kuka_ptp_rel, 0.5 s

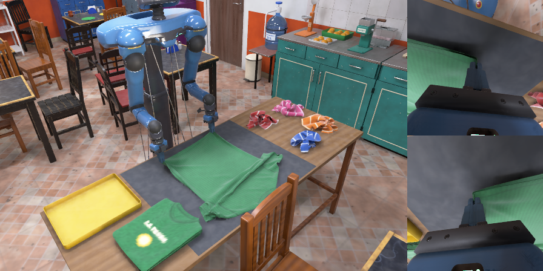R joints 11 -26 127 1 -95 -17, 294 -253 861, 11 0 -99, -9 100 -1, 3. L joints -14 -32 130 -2 -92 19, 255 179 858, 10 0 -99, -9 100 -1, 3. Torso joints 737. Base. Camera 1562 -952 1981, -65 52 -56, 65 76 -3

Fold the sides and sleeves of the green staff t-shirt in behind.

R: PTP_REL {A1 0.65, A2 -1.15, A3 0.96, A4 0.19, A5 0.57, A6 -0.63}
R: GRIP(0.4)
L: PTP_REL {A1 -0.90, A2 -1.20, A3 0.90, A4 -0.23, A5 0.67, A6 0.89}
L: GRIP(0.3)
SET_base({forward -25.4, left -1.3, turn_left -0.10})
